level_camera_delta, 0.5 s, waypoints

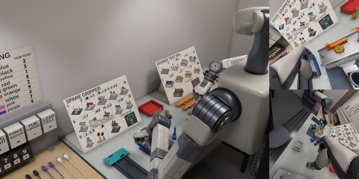R 375 891 1387, 0 100 0, -78 0 -63, 48, tips 15 4 124, 15 90 125, 6 44 74, -10 40 66, -21 39 60. L 47 995 1162, 0 100 0, 80 0 -61, 38, tips 15 -10 124, 15 -82 125, 6 -43 68, -10 -40 60, -21 -40 54. Base. Camera 1059, 0 50 87, 100 0 0

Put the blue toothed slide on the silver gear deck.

R500500500500500500501t500499500i500500500m500500499r500500500l500500500 L537422525500586500485t501481498i502518498m500500496r500499497l500499497 B500500500
